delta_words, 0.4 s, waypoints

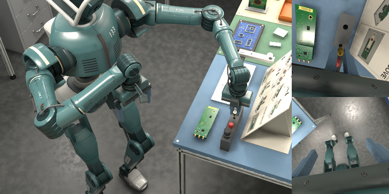R -118 1234 1031, 0 100 0, -75 0 -67, 110. L 260 1469 1190, 0 100 0, 92 0 -40, 14. Base. Camera 2427, -5 75 66, 100 6 0

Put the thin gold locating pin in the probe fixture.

R right 0 L right 4 down 15 away 139 tipaway 0 close 6 B500500500
